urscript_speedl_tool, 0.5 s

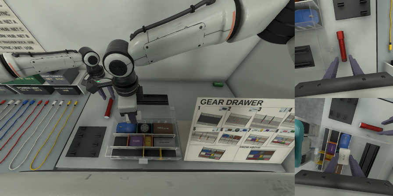R -58 373 198, 0 100 0, -10 0 99, 42. L -230 464 367, 0 100 0, -100 0 0, 42. Base. Head 0 52. Camera 516, 0 79 62, 100 0 0

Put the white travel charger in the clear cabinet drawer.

speedl(in_tool([0.118, -0.100, 0.055, 0.00, 0.01, 0.19]), a=5) # right
rq_move(185) # right
speedl(in_tool([0.000, 0.000, 0.000, 0.00, 0.00, 0.00]), a=5) # left
rq_move(171) # left
set_base([0.000, 0.000, 0.000])
set_head([0.00, 0.00])
